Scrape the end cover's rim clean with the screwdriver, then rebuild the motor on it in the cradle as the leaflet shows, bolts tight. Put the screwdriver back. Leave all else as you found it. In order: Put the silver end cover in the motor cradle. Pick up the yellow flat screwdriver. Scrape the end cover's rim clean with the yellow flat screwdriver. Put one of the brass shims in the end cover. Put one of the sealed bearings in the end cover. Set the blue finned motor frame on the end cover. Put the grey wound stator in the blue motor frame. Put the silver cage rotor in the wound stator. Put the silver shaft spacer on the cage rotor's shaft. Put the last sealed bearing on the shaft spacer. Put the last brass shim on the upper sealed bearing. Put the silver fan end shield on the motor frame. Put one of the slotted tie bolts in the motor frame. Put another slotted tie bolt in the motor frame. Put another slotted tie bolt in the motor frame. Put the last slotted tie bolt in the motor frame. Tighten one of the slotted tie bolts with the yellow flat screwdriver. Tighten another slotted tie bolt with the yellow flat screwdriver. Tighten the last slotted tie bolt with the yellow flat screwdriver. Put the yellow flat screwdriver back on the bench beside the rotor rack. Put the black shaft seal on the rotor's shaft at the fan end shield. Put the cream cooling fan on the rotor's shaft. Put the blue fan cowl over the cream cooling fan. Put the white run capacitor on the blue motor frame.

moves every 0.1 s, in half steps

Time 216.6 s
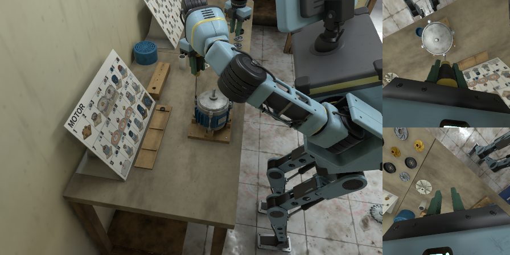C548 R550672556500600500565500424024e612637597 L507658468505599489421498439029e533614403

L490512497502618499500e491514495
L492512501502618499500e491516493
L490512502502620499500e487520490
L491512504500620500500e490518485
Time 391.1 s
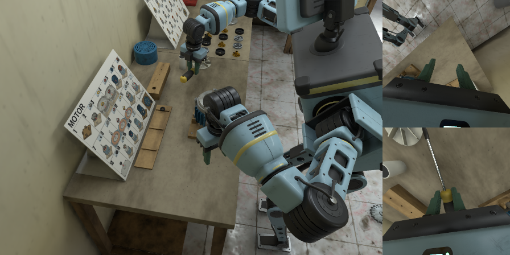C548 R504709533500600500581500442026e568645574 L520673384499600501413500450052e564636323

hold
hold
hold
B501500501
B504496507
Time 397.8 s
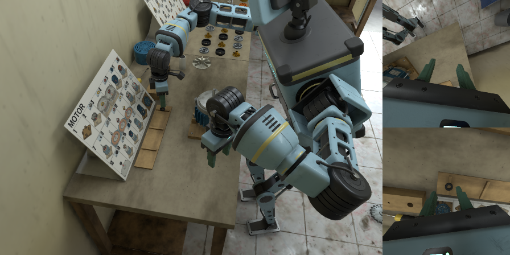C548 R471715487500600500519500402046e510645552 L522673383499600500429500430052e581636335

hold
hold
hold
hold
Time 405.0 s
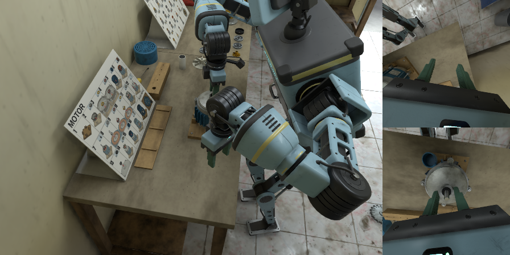C548 R523682466500600499517499401036e516620542 L522673383499600500429500430052e581636335

R499434524e518466529
R497436551
R496474581
R494518604
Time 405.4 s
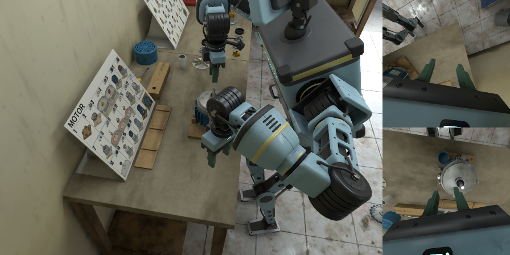C548 R522673479500600499517499402036e519615554 L522673383499600501429500430052e581636335

R492542613
R490548614e527536610
R492548613e539534607
R495546612
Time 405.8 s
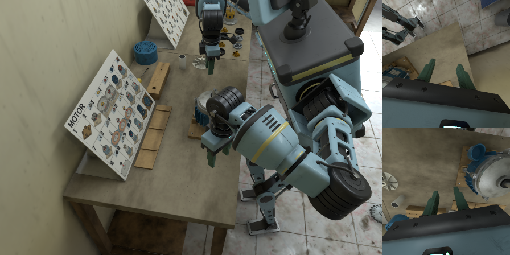C548 R520684505500600499517499402036e525623579 L522673383499600501429500430052e581636335

R494546610
R493544611
R491544611
R491546611
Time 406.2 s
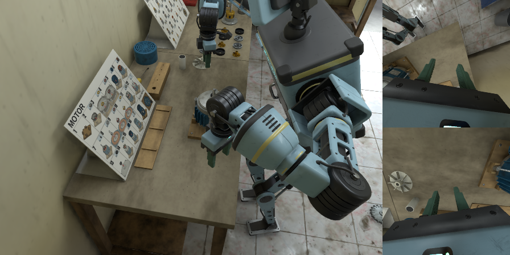C548 R518694529500600499517499402036e538636601 L522673383499600501429500430052e581636335

R493546613502498499500e591544576
R494546614
R492546613501500502500
R493548611
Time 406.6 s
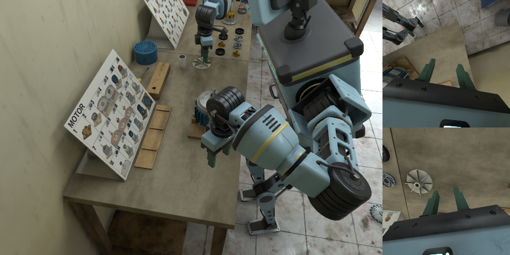C548 R517704554500600499518499402036e559647616 L522673383499600501429500430052e581636335

R493546606
R494542599
R494534578
R496524555
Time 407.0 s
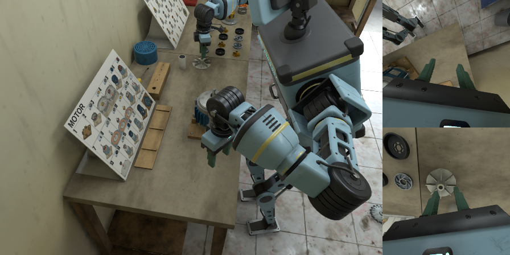C548 R515713574500600499518499402036e575654621 L522673383499600500429500430052e581636335

R497510529
hold
hold
R499500498
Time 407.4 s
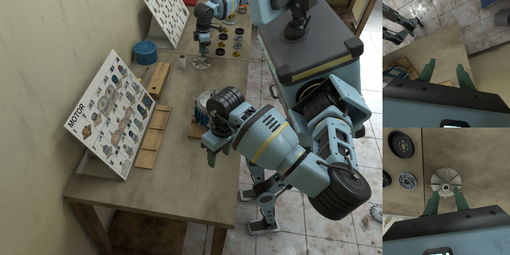C548 R515713576500600499518499402036e577654621 L522673383499600500429500430052e581636335

hold
hold
R499520498500500500505
R497540499
R498544501
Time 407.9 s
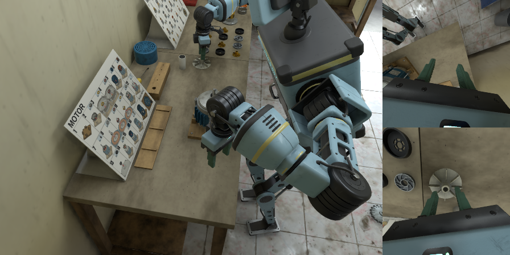C548 R515718576500600499518499402041e577655621 L522673383499600500429500430052e581636335

R500536500500500500497
R500520500
R500506500
hold
hold
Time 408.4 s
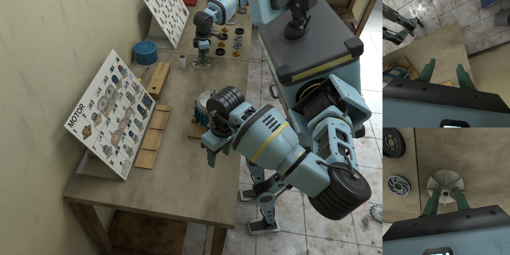C548 R515723576500600499518499402038e576655621 L522673383499600500429500430052e581636335

hold
R500500500500500500462
hold
hold
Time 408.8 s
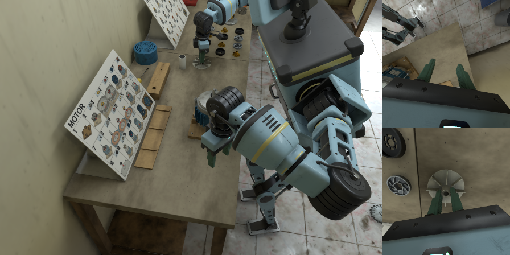C548 R515723576500600499518499402020e576655621 L522673383499600500429500430052e581636335

hold
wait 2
R500476500
R499448496
R494426479
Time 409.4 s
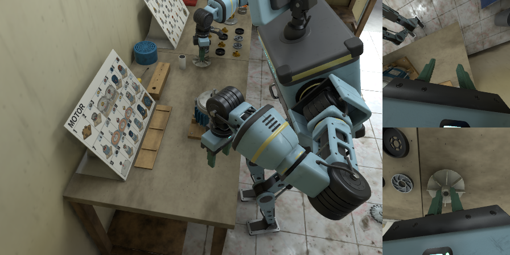C548 R515717575500600499518499402020e576654621 L522673383499600500429500430052e581636335

R487414458
R480416435e436468485
R476426419e423456475 Le502498499
R476432413e417450464
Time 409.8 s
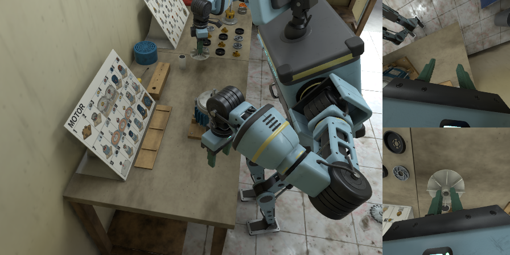C548 R511699562500600500518500402020e564648618 L522673383499600500429500430052e581636335

R477436410
R476434408
R478436408
R483440403e428448438
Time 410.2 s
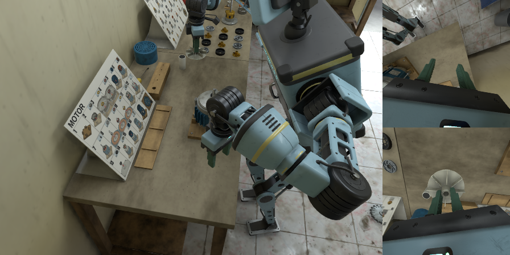C548 R506685542500600500518500402020e546637607 L522673383499600500429500430052e581636335

R488444399e434444432
R495452396e439450428
R501460396e445452423
R507470394
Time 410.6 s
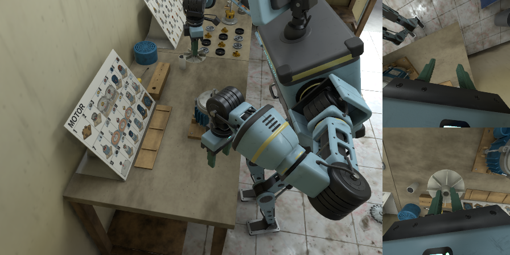C548 R505674519500600500518500402020e533626591 L522673383499600500429500430052e581636335

R512476390
R516482388
R519486387e464468405
R524490387e471470402
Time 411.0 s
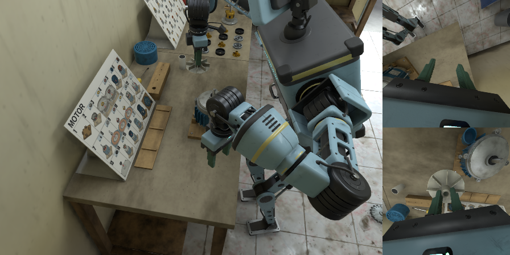C548 R509670495500600500518500402020e523618570 L522673383499600500429500430052e581636335

R526492388e477476399
R529496394e482482402
R527496401e489486408
R521500423e494492427
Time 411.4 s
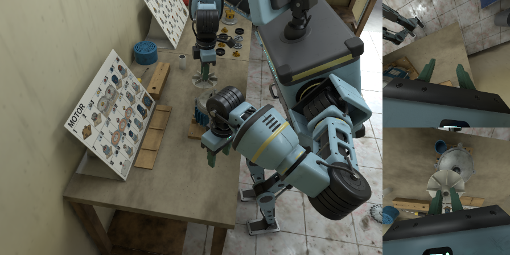C548 R515668471500600500518500402020e519614548 L522673383499600500429500430052e581636335

R514502449
R507498475
hold
hold
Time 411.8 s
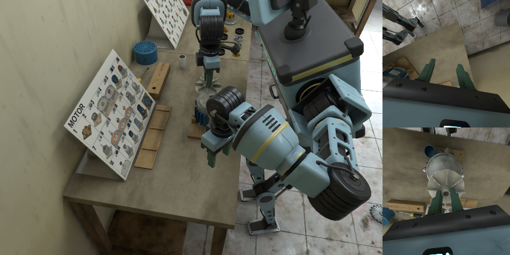C548 R517668464500600500518500402020e519613541 L522673383499600500429500430052e580636335

hold
hold
R519502503
R533504508
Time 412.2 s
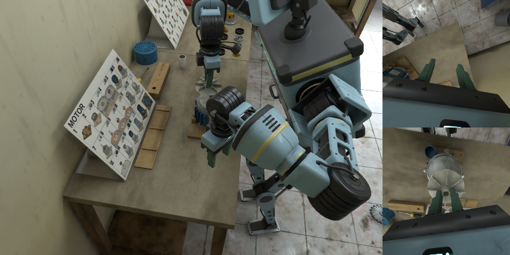C548 R518669464500600500518500402020e519613542 L522673383499600500429500430052e581636335

R529510508
R517518504
R507524501501500497500
R500522500
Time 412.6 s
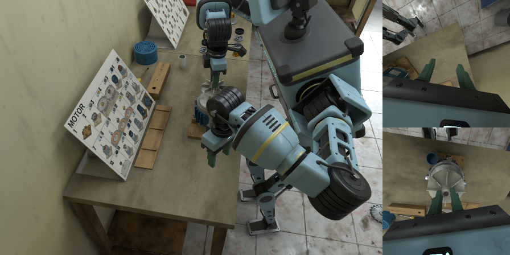C548 R523672466500600500518500402020e519614542 L522673383499600500429500430052e581636335

R500512500
hold
hold
R500500500
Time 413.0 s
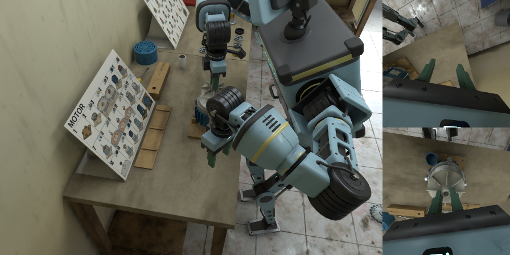C548 R523674465501600500518500402020e518615542 L522673383499600500429500430052e581636335

hold
hold
R500516500
R498530501
R498530501e497506497
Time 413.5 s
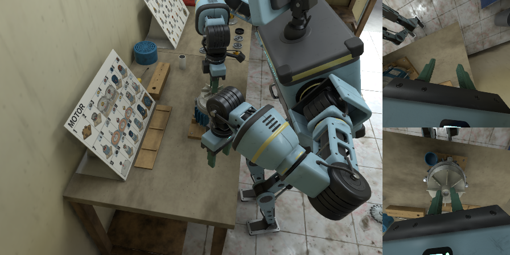C548 R523678466501600500518500402020e517616542 L522673383499600500429500430052e581636335

R500520500
R500510500
R501510502500500500500
hold
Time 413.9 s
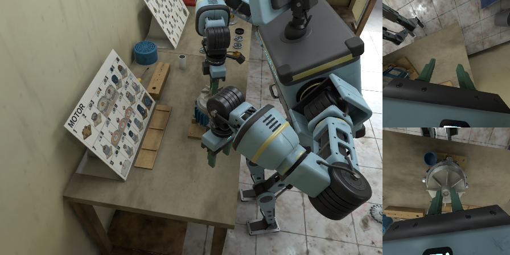C548 R523679465500600499518499402020e517616542 L522673383499600500429500430052e581636335

hold
hold
R500510500500500500518 L500500500500500500460
L500500500500500500460
L498500501500500500460
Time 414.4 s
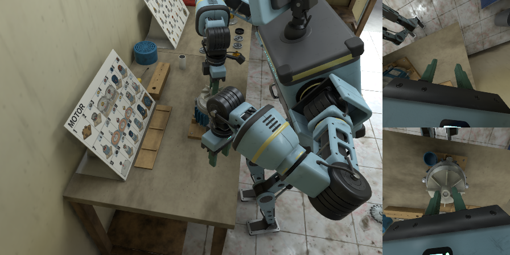C548 R523679465500600499518499402036e517616542 L522673383499600500429500430037e581636335

L498500501500500500463
hold
hold
hold
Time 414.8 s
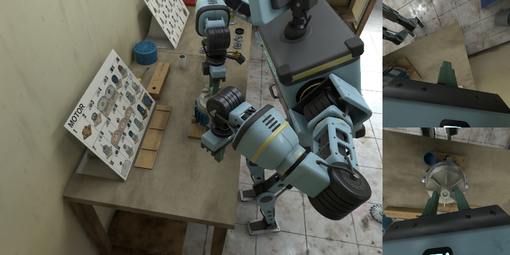C548 R523679465500600499518499402038e517616542 L522673383499600500429500430000e580636335

hold
R499496503 L492498512503496503500
R499474503 L475498534507488508500
R483450507498502512500 L458496562512480514500
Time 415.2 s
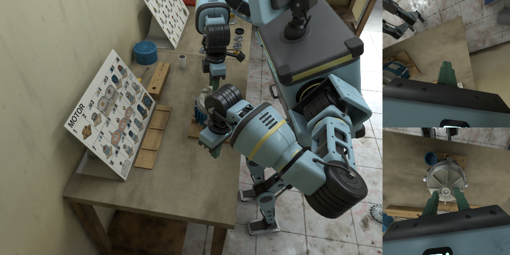C548 R522675466499600499518499402038e518615543 L518673388495600504434500425000e579635336

R457438517497508529500 L444494585517474521500
R430450530495512541500 L434494600519470527500e454476525
R408476544495514547500 L429492604521468530500e454472529
R395496551496514549500e519484546 L426490605520466533500
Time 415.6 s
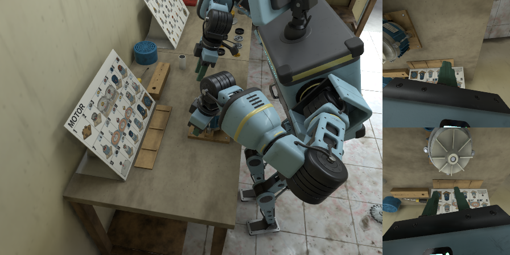C548 R505667473468595497509500400038e523608550 L503671409473595514453499412000e568630341

R391502550496512549500e514492540 L423490604517466532500
R395502549498512548500e508498531 L423492604515466533500
R402504546501512545500e503504523 L424492601512466536500
R418502537500510539500e499508513 L428490600510468537500
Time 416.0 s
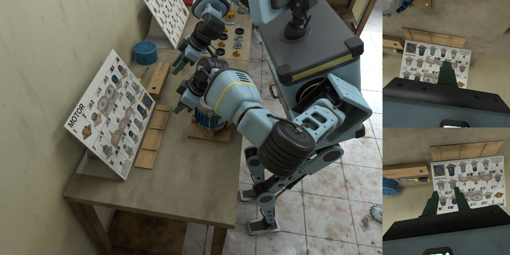C548 R483668483438578500500500400038e525608557 L487669432447584512477499403000e553623354

R439502526500508528500e499506507 L430490595507470534500
R463502515500504517500 L441492580506472530500
R483500507499502509500 L457494558505478524500
L473494535502488516500
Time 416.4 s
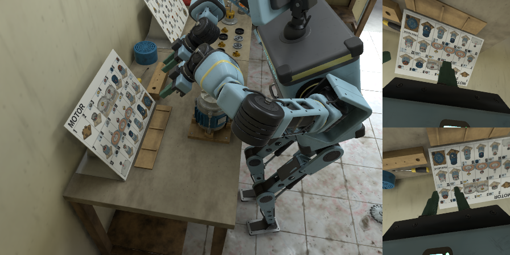C548 R476668486429571502497499400038e524609559 L475667447430571503495500400000e540619371

L488496513
hold
L500500500500500500500
hold
L500500500 B500499496
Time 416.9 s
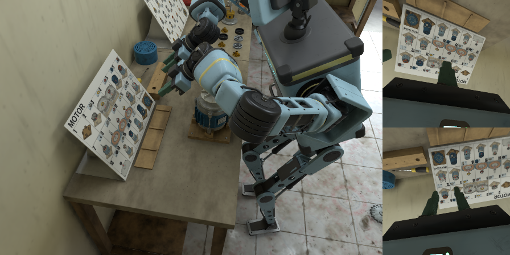C548 R476668486429571502497500400038e524609559 L474667448429570503496500400000e538619374

B500495487
B500490473
B500485459
B500480447
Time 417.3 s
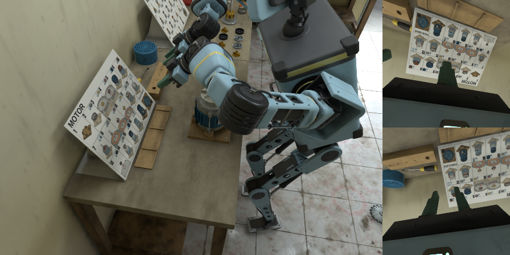C548 R477668500430571508489500401038e530609569 L472667462429570508488500401000e530619383

B500477438
B499475431
B499474428
B499474429
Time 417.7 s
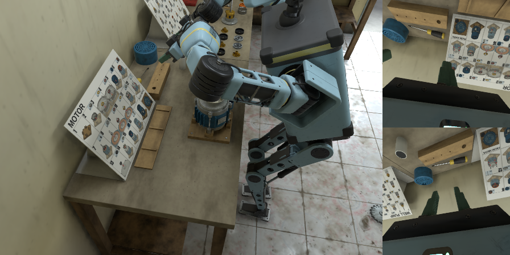C548 R484668539433571522469499405038e551609595 L472667502432570522468500405000e513619413

B499475432
B499477437
R501500497 B500480445
B500484457
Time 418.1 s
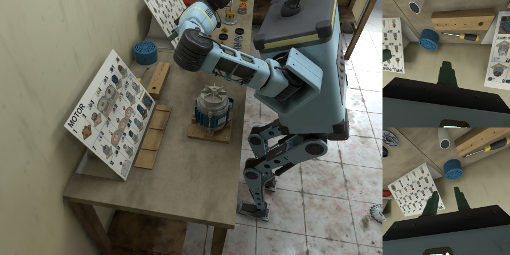C548 R498668573438571534451499413038e574609615 L479667540438570535451500413000e502619444

B500489470
B500495484
hold
hold
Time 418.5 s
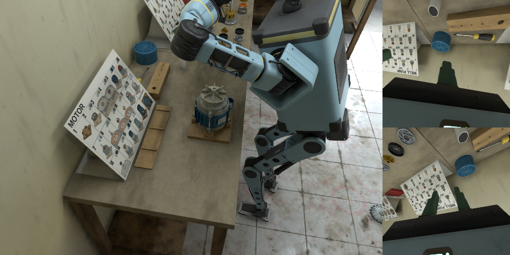C548 R504668582440571538446499416038e582609620 L483667551440570539446500416000e500619454

hold
hold
hold
R478512504500500500462 L476512505
